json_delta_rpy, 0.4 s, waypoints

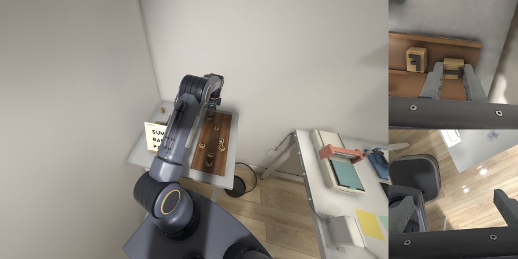R 296 -420 1234, 0 0 -100, 0 -100 0, 110. L 623 336 833, 0 0 -100, 92 40 0, 27. Base. Head 36 52. Camera 34 44 1484, 50 36 -79, 59 -81 0

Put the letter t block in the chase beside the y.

{"right": {"position": {"x": 0.2, "y": 0.0, "z": -0.1}, "rotation": {"roll": 0.0, "pitch": -0.1, "yaw": 0.0}}, "left": {"position": {"x": -0.7, "y": 0.2, "z": 19.6}, "grip": 0.20}, "base": {"forward": 0.1, "left": 0.0, "turn_left": 0.0}, "head": {"pan": -0.1, "tilt": 0.0}}
